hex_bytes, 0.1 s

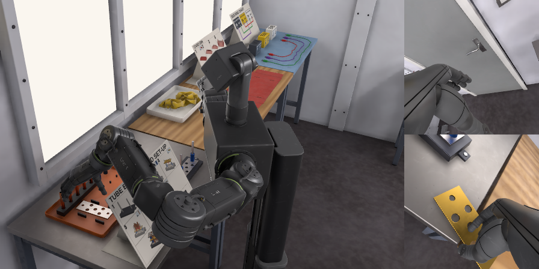R 190 1204 1734, 27 95 -14, -85 30 43, 13, tips 13 21 104, 12 58 105, 6 36 62, -9 34 56, -18 33 50. L -288 773 909, 0 100 0, 99 0 12, 81, tips 13 10 103, 18 -89 104, 3 -90 105, -11 -90 102, -24 -88 86. Base. Camera 2071, 2 53 85, 100 -4 0

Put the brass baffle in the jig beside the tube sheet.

7FC7D380E800800800D8C800800800800800800800800800800800800800800800800800800800800800000800800800800800800800800800800800800800800800800800800
